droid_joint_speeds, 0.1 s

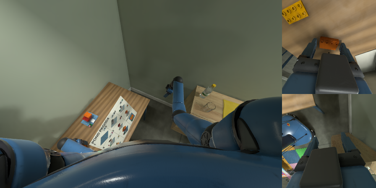R joints 19 23 69 11 -88 -73, 572 -340 935, 12 16 -98, 81 -59 0, 78. L joints 63 -1 75 0 -74 -46, 228 507 792, 0 0 -100, 30 -96 0, 78. Torso joints 838. Base. Camera 98 -10 1750, 52 -7 -85, -14 -99 0

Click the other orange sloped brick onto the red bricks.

[0.00, 0.00, 0.00, 0.00, 0.00, 0.00, 0.17, -0.01, 0.04, -0.18, 0.00, 0.14, 0.01, 0.17, 0.000, 0.000, 0.000, 0.00]
